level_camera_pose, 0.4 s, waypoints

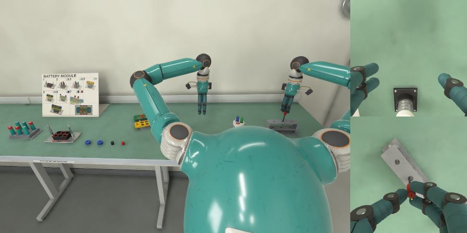R 554 501 864, 0 100 0, -65 0 -76, 2, tips 0 -10 145, 12 10 146, -12 8 147. L 118 468 871, 0 100 0, 15 0 99, 85, tips 0 52 146, 12 -50 146, -12 -50 146. Camera 645, -3 51 86, 100 5 0
R639625466500600500435500424002t500500500i500500500m500500500 L529617468500600500515500599085t500500500i500500500m500500500

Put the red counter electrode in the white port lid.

R637605466500600500435500424000t500505498i500495498m500496498
